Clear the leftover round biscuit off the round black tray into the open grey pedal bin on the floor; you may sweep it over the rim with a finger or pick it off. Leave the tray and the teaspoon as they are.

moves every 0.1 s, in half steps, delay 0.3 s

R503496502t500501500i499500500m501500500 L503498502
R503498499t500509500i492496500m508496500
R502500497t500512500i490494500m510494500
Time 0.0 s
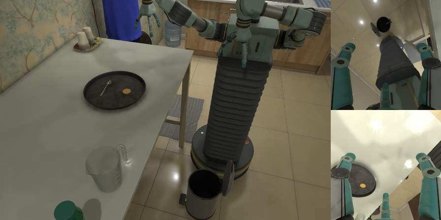C542 R475647589500600500596500471142t500418647i571541647m429541647e518605537 L584643501500600500404500529142t500582647i571459647m429459647e652600490

R500506488t500511500i491494500m509494500
R496510477t500508499i491495499m509495499
R492516466t500506500i491495500m509495500
R487518454t500505500i491495500m509495500
R483522445t500506500i490494500m510494500
R479528436t500507500i490494500m510494500
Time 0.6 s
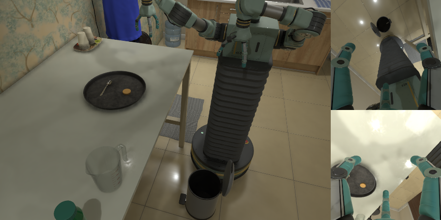C542 R474649586500600500596500471117t500433647i557533647m443533647e518607535 L584643501500600500404500529142t500582647i571459647m429459647e652600490

R475532429t500508500i490494500m510494500
R472538423t500508500i492495500m504498500
R469542416t500508500i496498500m504498500
R465546410t500508500i497498500m504498500
R465548405t500508500
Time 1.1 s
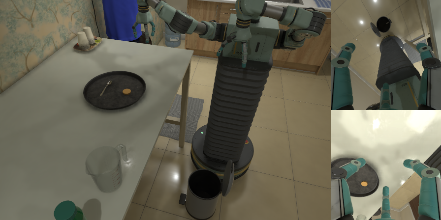C542 R469655573500600501596500471089t500443647i543525647m457525647e519616528 L584643501500600500404500529142t500582647i571459647m429459647e652600490

R465552405t500503500i492495499m508495499
R465552405t500514498i479488495m521487495e494576478
R464550404t500505499i495497499m505497499e494578483
R465548405t500501500i506504501m494503501e492566489
R465548407t500495501e491554495
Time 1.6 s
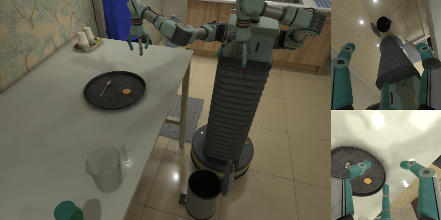C542 R461666553500600501596500471072t500453647i536521646m463521646e520630521 L584643501500600500404500529142t500582647i571459647m429459647e652600490

R466548413m492505501
R469544416e486544504
R473542421t500499500e483538506
R476538423
R480534432
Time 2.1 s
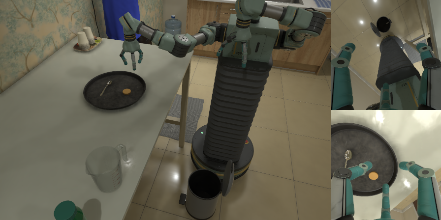C542 R453677533501600501596500471072t500456647i538522647m462522647e517641520 L584643501500600500404500529142t500582647i571459647m429459647e652600490

R483530440
R489526450
R490520460
R493514471
R496508479
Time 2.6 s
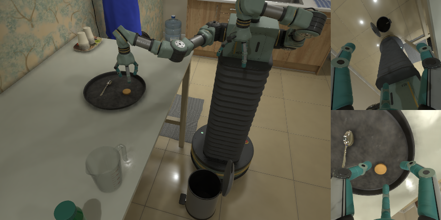C542 R447686517501600501596500471074t500455647i539523647m461523647e514648522 L584643501500600500404500529142t500582647i571459647m429459647e652600490

R500504488
hold
hold
hold
hold
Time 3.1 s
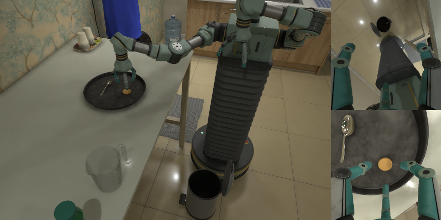C542 R445689511501600500596500471074t500455647i539523647m461523647e511650524 L584643501500600500404500529142t500582647i571459647m429459647e652600490

hold
R505494503
R507492504
R509490505
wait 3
R503500502
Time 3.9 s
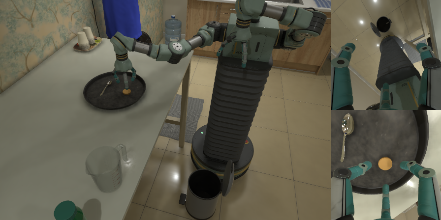C542 R445689511500600500596500471074t500455647i539523647m461523647e512650524 L584643501500600500404500529142t500582647i571459647m429459647e652600490

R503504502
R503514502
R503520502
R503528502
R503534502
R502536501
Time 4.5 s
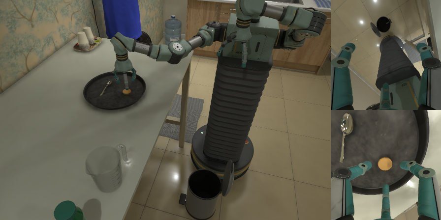C542 R445690511500600500596500471074t500455647i539523647m461523647e512651524 L584643501500600500404500529142t500582647i571459647m429459647e652600490

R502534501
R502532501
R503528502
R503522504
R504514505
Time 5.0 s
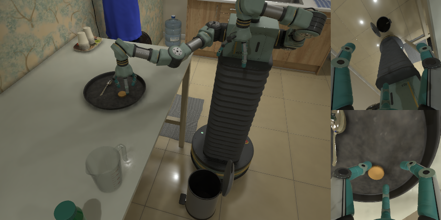C542 R445698511500600500596500471074t500455647i539523647m461523647e512657524 L584643501500600500404500529142t500582647i571459647m429459647e652600490

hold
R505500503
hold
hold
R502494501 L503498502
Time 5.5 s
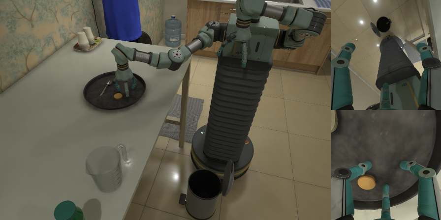C542 R445703511500600500596500471074t500455647i539522647m461522646e512660524 L584643501500600500404500529142t500582647i571459647m429459647e652600490

R501492498499500502500
R497490496i501500500
R495488493498500503500
R491488488498500503500
R486490483498500503500
R482494483498500503500
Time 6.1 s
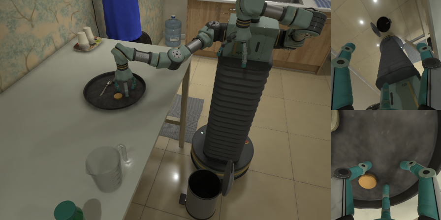C542 R444702510500600500596500471074t500455647i539522647m461522646e511659525 L584643501500600500404500529142t500582647i571459647m429459647e652600490

R480496482497500505500
R480498482
R483498481495500504500
R486498483
R492498486496500503500
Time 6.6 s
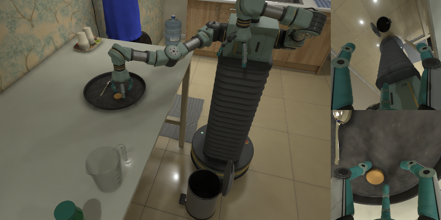C542 R439701505497600499596503471074t500455647i539522647m461522646e506656529 L584643501500600500404500529142t500582647i571459647m429459647e652600490

R496498491498500503500
R500500496
R502500501
Ri499500500
R504500505
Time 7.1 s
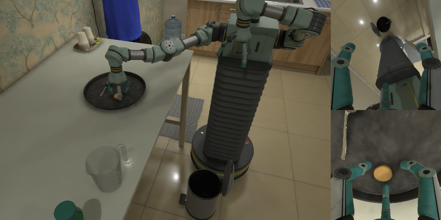C542 R436702502496600497596503471074t500455647i539522647m461522646e502652534 L584643501500600500404500529142t500582647i571459647m429459647e652600490

hold
hold
R507500504i498499500
hold
hold
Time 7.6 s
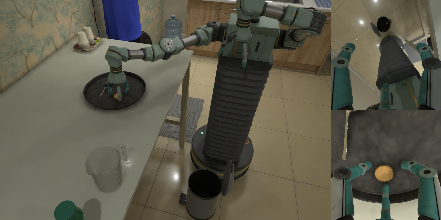C542 R435702502495600497596504471075t500455647i540523646m461522646e500651536 L584643501500600500404500529142t500582647i571459647m429459647e652600490

Ri498499500
Rt500503500i496498500m502499500
R505500503497500501500m504498500
Rt500507499i491495499m509495499
Rt500509498i488493498m512493497
R506500506497500501500t500510498i488493498m511493497
Rt500509499i490494498m510494498
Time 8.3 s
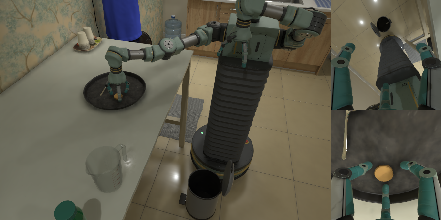C542 R435702501495600497596503471070t500457647i538522646m463521646e501651536 L584643501500600500404500529142t500582647i571459647m429459647e652600490

Rt500496502i505503502m494504502
Rt500493502m491505503
Rt500495502i506503503m492504503
Rt500500501i504502502m498501501
Rt500505500i498499501m504498500
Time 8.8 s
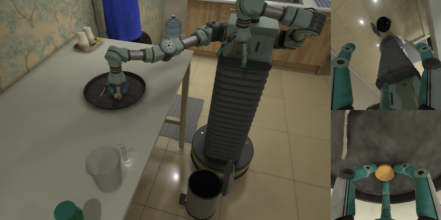C542 R435703501495600496596503471050t500465646i527516645m472517645e501652535 L584643501500600500404500529142t500582647i571459647m429459647e652600490

Rt500506500i497498501m505497500
Rt500507499m505497499
Rt500506499i496498500m505497499
Rt500506500i496497500m505497500
Rt500505500i496497500
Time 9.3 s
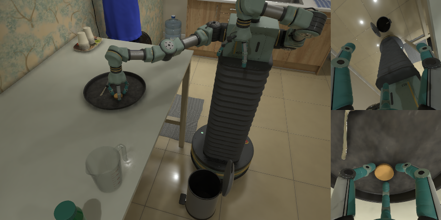C542 R435702502496600496596503471051t500466647i528516646m470517647e501652535 L584643501500600500404500529142t500582647i571459647m429459647e652600490

Rt500501500i499500500m500499500
Rt500503498i495497498m504497498
Rt500506497i491495496m508495496
Rt500509497i489493496m511493496
hold
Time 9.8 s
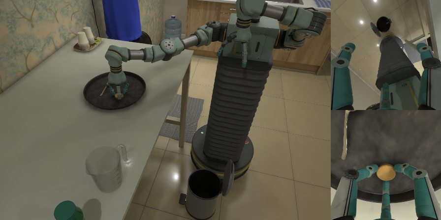C542 R435702502495600496596503471044t500471647i526515647m473516647e501652535 L584643501500600500404500529142t500582647i571459647m429459647e652600490

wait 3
R507496504
R507494504
R507490504
R510486503
R511480504
R513474505
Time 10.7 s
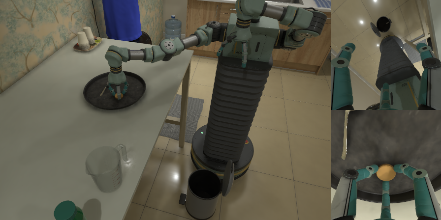C542 R435702501495600496596503471042t500472646i525514646m475515646e501652535 L584643501500600500404500529142t500582647i571459647m429459647e652600490

R513472505500500500500t500503499i495497498m504499499
R515472506t500502500i497499500m502499500
R516472504t500503500i497499500m502499500
R519474503t500500502i501501503m499501503
R519474503t500500502i501501503m499501503
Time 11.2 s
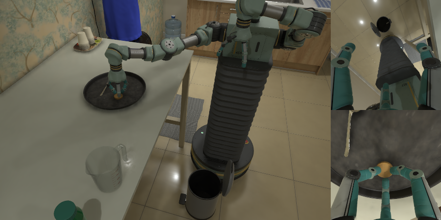C542 R436698501495600495596503471024t500479644i517509643m483510644e502650534 L584643501500600500404500529142t500582647i571459647m429459647e652600490

R518480505t500501502i500500503m500500503
Rt500503501i498499501m503498501
Rt500504500i496498500m504497500
Rt500505500i495497500m505497500
Rt500505500m505497500
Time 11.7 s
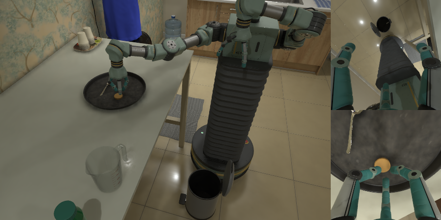C542 R438694501495600495596503471024t500481646i517510647m482510647e505650531 L584643501500600500404500529142t500582647i571459647m429459647e652600490

Rt500505500i495497500m505497500
Rt500505500i495497500m505497500
Rt500505500i495497500m505497500
Rt500505500i495497499m505497499
Rt500505500i495497499m506497499
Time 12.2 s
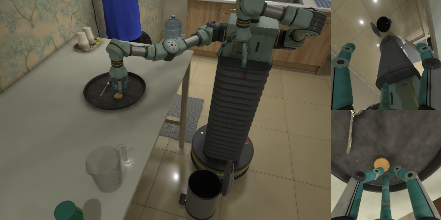C542 R438694501496600496596503471009t500488647i511506647m489506647e505650531 L584643501500600500404500529142t500582647i571459647m429459647e652600490

Rt500491500i508505500m492505500
R506496506500498500500t500482499i516509499m485509499
R506496506500496500500t500477499i522513499m478513499
R506496506500492500500t500473500i525514500m475515500
R506496506500488500500t500472500i525515500m474515500
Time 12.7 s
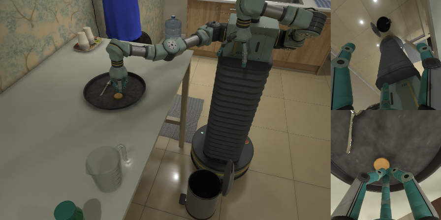C542 R438694501496600496596503471006t500488647i509505647m490505647e505650531 L584643501500600500404500529142t500582647i571459647m429459647e652600490

R506496506500484500500t500474500i523513500m477513500
R505496507502480501500
R507496508502476501500
R507496508502474501500
R507496508503472499500
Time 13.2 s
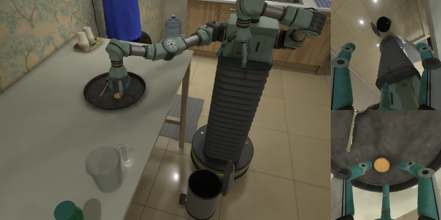C542 R438694501496600495598503479086t500448647i544525647m456525647e504649532 L584643501500600500404500529142t500582647i571459647m429459647e652600490

R507496508503470499500
R507496508503466499500
R509496509503466499500
R509496509503464499500
R509496509502466501500
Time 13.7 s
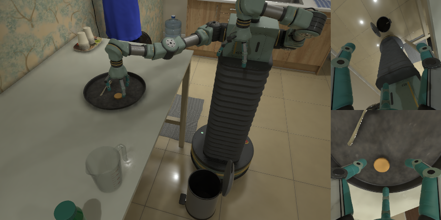C542 R438694502497600497600503499097t500443647i549528646m451528647e503648533 L584643501500600500404500529142t500582647i571459647m429459647e652600490

R510496508500466500500
R510496508501466498500
R510496508503466499500
R509498509503468499500
R510498508502472501500
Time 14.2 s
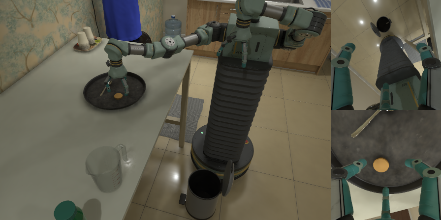C542 R438694503499600497597502525097t500443647i549528646m451528647e502647534 L584643501500600500404500529142t500582647i571459647m429459647e652600490

R510500508500474500500
R510502508500476500500
R510504508503480499500
R510508508503484499500
R509510509502488501500
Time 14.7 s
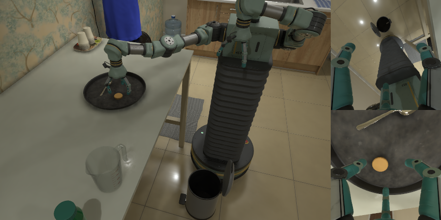C542 R438694503500600499589501546097t500443647i549528646m451528647e502647534 L584643501500600500404500529142t500582647i571459647m429459647e652600490

R508512507500492500500
R509512505500494500500
R506512506
R508512507
R508510507
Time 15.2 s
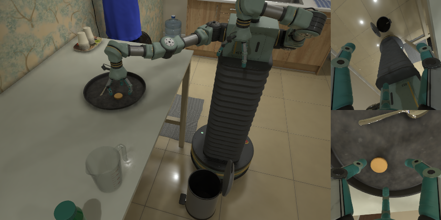C542 R438697504500600500583500555097t500443647i549528646m451528647e502648534 L584643501500600500404500529142t500582647i571459647m429459647e652600490

R508510507
R509510505
R509510505
R510510503
R509506505
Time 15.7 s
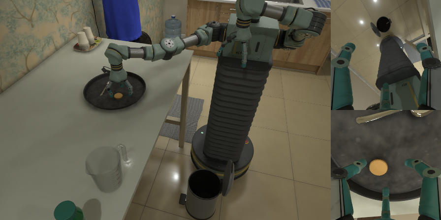C542 R438700504500600500583500556097t500443647i549528646m451528647e502651534 L584643501500600500404500529142t500582647i571459647m429459647e652600490

R509504505
hold
R507498504
hold
hold
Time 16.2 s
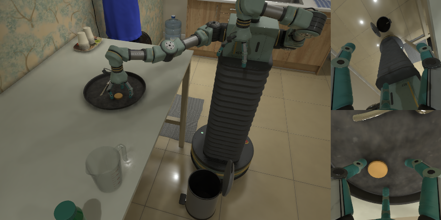C542 R438702504500600500583500556097t500443647i549528646m451528647e503653533 L584643501500600500404500529142t500582647i571459647m429459647e652600490

hold
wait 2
R510496506
R512496507
hold
hold
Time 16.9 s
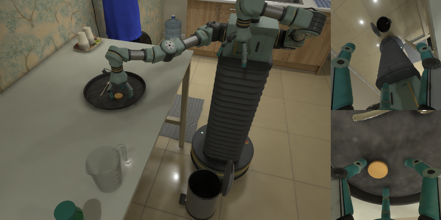C542 R438702504500600500583500556097t500443647i549528646m451528647e503652533 L584643501500600500404500529142t500582647i571459647m429459647e652600490

hold
hold
R506496506t500503500i497498500m503498500
Rt500507500i492495500m508496500
R506496506t500501500i499499500m501500500
Rt500504500i495497500m505497500
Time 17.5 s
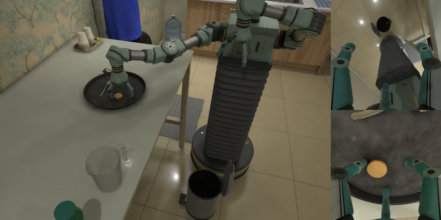C542 R439702504500600500583500556097t500443647i549528646m451528647e504653532 L584643501500600500404500529142t500582647i571459647m429459647e652600490

R507498504t500501500i500501500m499500500
Ri496498500m505497500
Rt500503500i499500500m501499500
Rt500503500i496497500m504498500
Rt500507499i491495499m508495499
Rt500508499i489493498m511494498
Rt500510499i488493498m512493498
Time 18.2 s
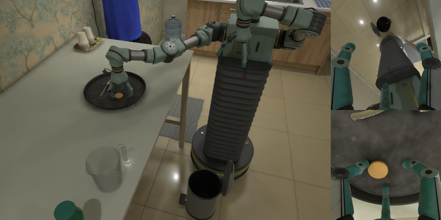C542 R439703504500600500583500556083t500450647i543525647m457524647e503653532 L584643501500600500404500529142t500582647i571459647m429459647e652600490

Rt500509500m509495499
Rt500498501i505503502m495503502
Rm492505502
hold
Rt500498500i504503500
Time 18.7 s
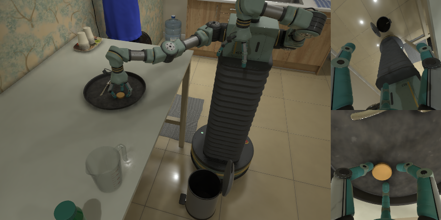C542 R439703504500600500583500556055t500462646i530517645m471517645e503653532 L584643501500600500404500529142t500582647i571459647m429459647e652600490

Ri503502500
Rt500502500i497498500m503498500
Rt500506499i491495498m508495498
Rt500510498i487492497m512493497
Rt500501500i501501500m499500500
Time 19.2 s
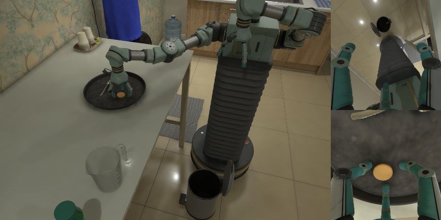C542 R439703504500600500583500556072t500456647i538522647m462522647e503653532 L584643501500600500404500529142t500582647i571459647m429459647e652600490

Rt500500501i501500501m500500501
Ri505503502m496503502
Rt500501500i499499500m502499500
Rt500505499i494496499m506497499
Rt500508498i489494497m511494497
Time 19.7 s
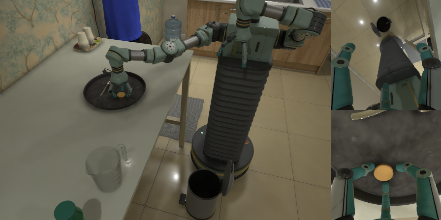C542 R439703504500600500583500556060t500461647i532519646m468519646e503653532 L584643501500600500404500529142t500582647i571459647m429459647e652600490

Rt500509498i488494497m511494497
Rt500501501i502501501m498501501
R506498506t500499501i501501501m499500501
Rt500503500i497498500m503498500
R506500506t500505499i494497499m506496499
Rt500499501i503502501m497502501
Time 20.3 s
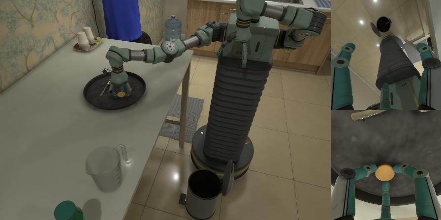C542 R439703504500600500583500556046t500467646i526515645m474515645e503653532 L584643501500600500404500529142t500582647i571459647m429459647e652600490

Ri505503501m495503501
Ri506503501m494503501
Ri505503501m495503501
hold
R507500504t500498500i503502501
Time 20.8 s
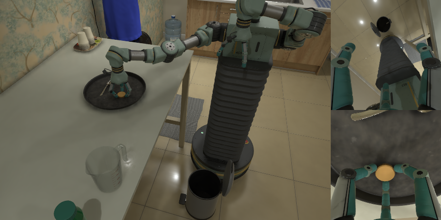C542 R439703504500600500583500556048t500468646i527516646m473516646e503653533 L584643501500600500404500529142t500582647i571459647m429459647e652600490

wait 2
Rt500504501i497498501m503498501
Rt500505500m504498500
Rt500505500i496498500
R507502504t500506500i495497500m505497500
Rt500506500i495497500m504497500
